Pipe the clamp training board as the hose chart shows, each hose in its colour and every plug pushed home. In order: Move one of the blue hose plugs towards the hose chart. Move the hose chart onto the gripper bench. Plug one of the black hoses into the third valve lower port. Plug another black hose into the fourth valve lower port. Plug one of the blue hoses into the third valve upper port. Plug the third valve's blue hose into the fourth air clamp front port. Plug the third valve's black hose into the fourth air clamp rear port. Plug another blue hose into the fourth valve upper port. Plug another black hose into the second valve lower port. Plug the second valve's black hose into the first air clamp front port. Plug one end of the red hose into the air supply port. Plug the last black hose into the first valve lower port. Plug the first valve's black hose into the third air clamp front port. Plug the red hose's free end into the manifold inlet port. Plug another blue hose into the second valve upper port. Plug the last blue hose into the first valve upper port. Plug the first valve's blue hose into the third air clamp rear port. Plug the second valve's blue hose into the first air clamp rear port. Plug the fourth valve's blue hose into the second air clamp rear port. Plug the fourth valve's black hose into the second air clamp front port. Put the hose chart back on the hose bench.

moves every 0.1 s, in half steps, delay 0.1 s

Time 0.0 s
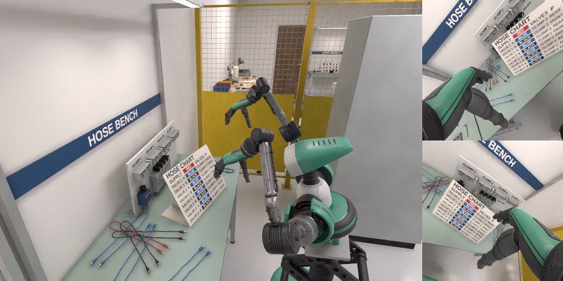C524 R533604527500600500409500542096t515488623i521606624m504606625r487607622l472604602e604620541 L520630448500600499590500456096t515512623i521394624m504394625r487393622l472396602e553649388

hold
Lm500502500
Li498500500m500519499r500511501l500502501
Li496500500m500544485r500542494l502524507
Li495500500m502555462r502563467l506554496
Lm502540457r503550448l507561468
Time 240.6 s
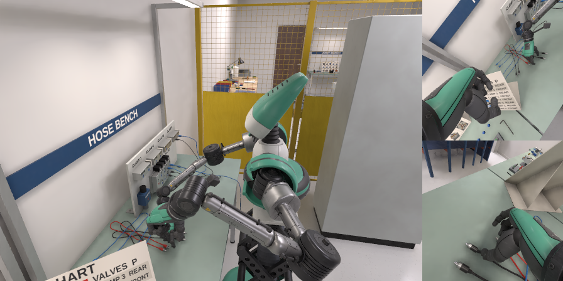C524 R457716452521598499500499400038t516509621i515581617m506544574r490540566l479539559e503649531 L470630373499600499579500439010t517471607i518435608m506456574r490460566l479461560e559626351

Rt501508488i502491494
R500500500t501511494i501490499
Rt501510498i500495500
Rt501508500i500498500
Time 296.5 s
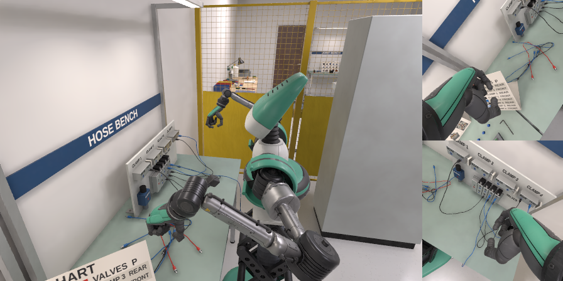C524 R511633594515596478401516502010t518529606i517565608m507544574r490541566l479539559e599625600 L470630373499600499579500439010t517471607i518435608m506456574r490460566l479461560e558626351

R548488553524460528500
R538490545525466523500
R531496538520476516500
R524498536513486512500
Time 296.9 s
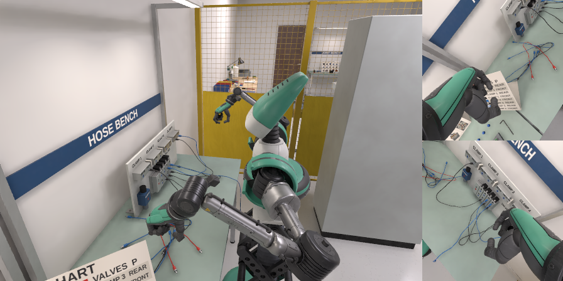C524 R519631605502600497402501480010t518529606i517565608m507544574r490541566l479539559e607630596 L470630373499600499579500439010t517471607i518435608m506456574r490460566l479461560e558626351

R514500528507492505500
hold
R501500504
hold
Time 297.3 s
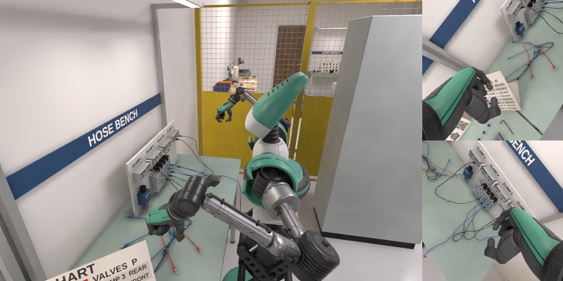C524 R521631609499600500403499476010t518529606i517565608m507544574r490541566l479539559e608630595 L470630373499600499579500439010t517471607i518435608m506456574r490460566l479461560e558626351

hold
B500497495
B501487481
B502473463
B502463449
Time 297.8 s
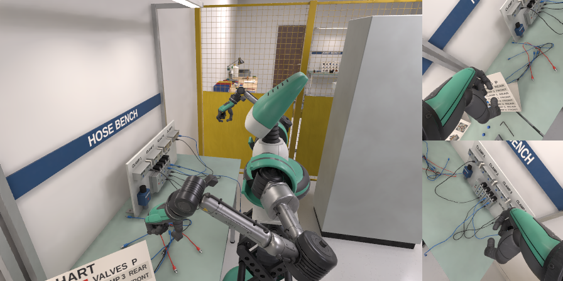C524 R526630612500600501402500480010t518529606i517565608m507544574r490541566l479539559e615630598 L466631378499600500577501437010t517471607i518435608m506456574r490460566l479461560e552626356

B502461445
B501465450
B501476465
hold
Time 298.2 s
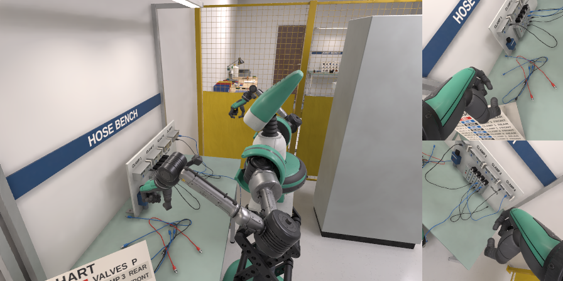C524 R549632635499600499400499494010t518529606i517565608m507544574r490541566l479539559e633630604 L457630412499600499567499426010t517471607i518435608m506456574r490460566l479461560e539626373

B501498495
B501498497
B501496494
B502494492
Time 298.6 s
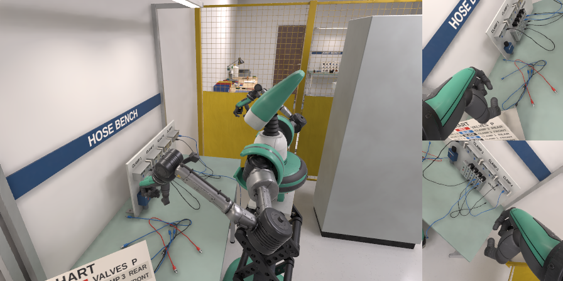C524 R551630633500600501400500496010t518529606i517565608m507544574r490541566l479539559e635630604 L455631412500600500566500425010t517471607i518435608m506456574r490460566l479461560e537626374

B502492490
B503491489
B502491487
B503491485
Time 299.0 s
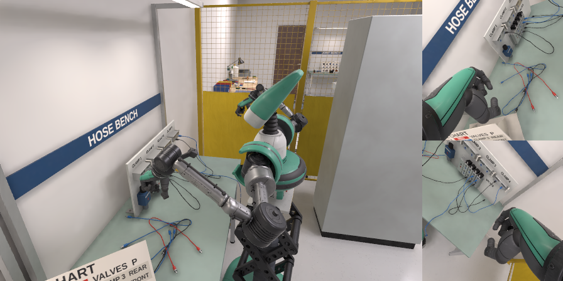C524 R557632639499600500400499499010t518529606i517565608m507544574r490541566l479539559e639630605 L454630421499600499564500423010t517471607i518435608m506456574r490460566l479461560e534626379

B503490485
B503490485
B503489485
B503490485
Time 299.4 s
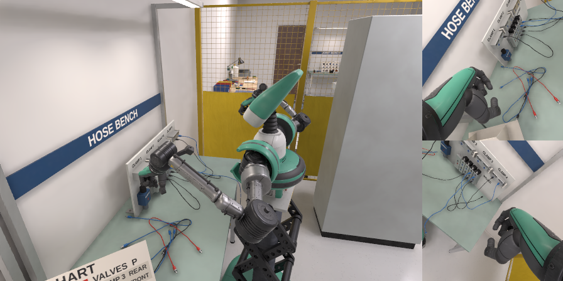C524 R563631643500600500400500503010t518529606i517565608m507544574r490541566l479539559e644630606 L451630430499600500560500420010t517471607i518435608m506456574r490460566l479461560e529626385

B503491486
B502492488
B502493490
B502494492
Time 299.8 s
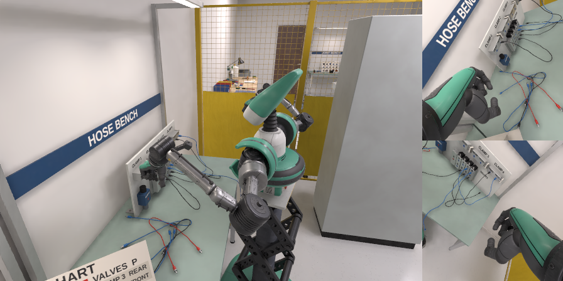C524 R569631647500600500400500507010t518529606i517565608m507544574r490541566l479539559e648630607 L449630438499600500557500418010t517471607i518435608m506456574r490460566l479461560e526626390

B501496493
B501497496
hold
hold
